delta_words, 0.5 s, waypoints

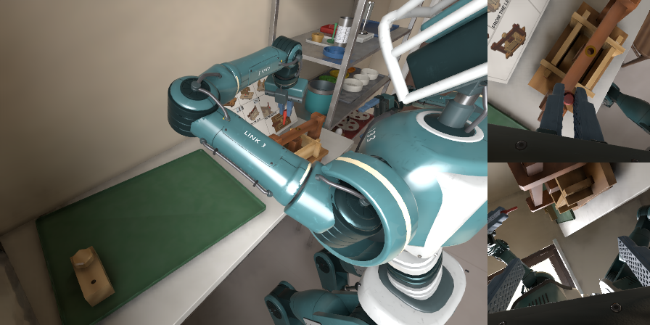R 449 472 797, -84 32 -45, 35 94 2, 110. L 143 383 708, 17 93 33, 90 -1 -45, 12. Base. Camera 1448, 2 64 76, 100 -3 0

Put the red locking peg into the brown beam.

R right 0 L right 153 down 15 away 136 cw 18 close 12 B500500500
